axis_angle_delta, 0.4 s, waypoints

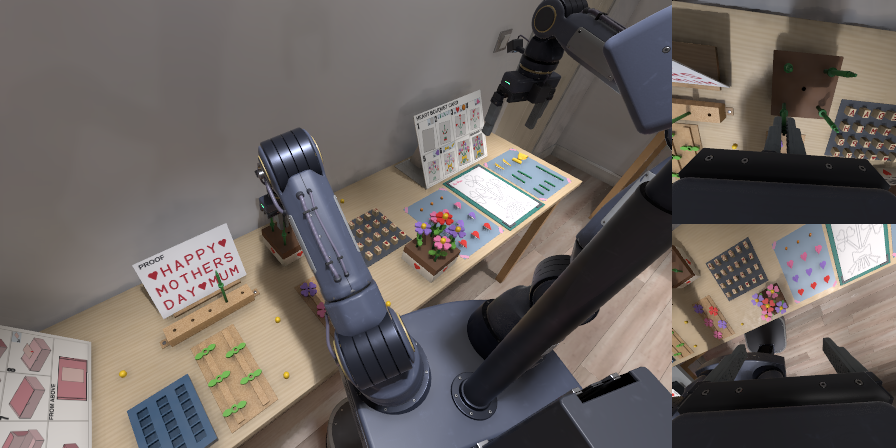R 401 -252 522, 0 0 -100, 0 -100 0, 110. L 567 267 166, 0 0 -100, 36 -93 0, 7. Base. Camera -150 361 924, 65 -24 -73, -30 -95 4

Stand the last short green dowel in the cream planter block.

right position: 0.0 0.0 0.0
left position: 0.0 0.0 -1.1; rotation: 0.34 -0.86 0.37 0.1; gripper: 0.0
base: 0.0 0.0 0.0
